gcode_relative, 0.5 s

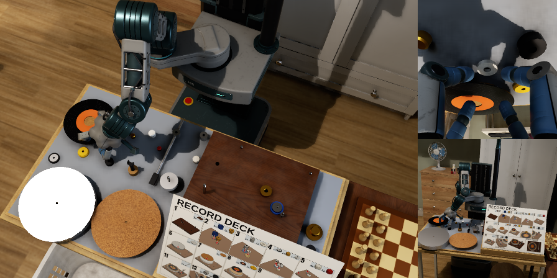R 470 -200 805, -7 -49 -87, 62 -70 35, 61, tips 0 -40 158, 41 0 157, 0 40 157, -40 0 158. Base. Camera 907 369 2053, -41 -18 -89, -42 91 1

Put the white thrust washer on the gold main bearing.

G91 G1 X-0.3 Y-0.5 Z-7.0 A0.0 B0.0 C0.0 S30.8
M100 (thumb) 0.0 14.9 -0.5
M100 (index) -11.8 0.0 1.0
M100 (middle) 0.0 -14.1 -0.3
M100 (ring) 14.8 0.0 0.1
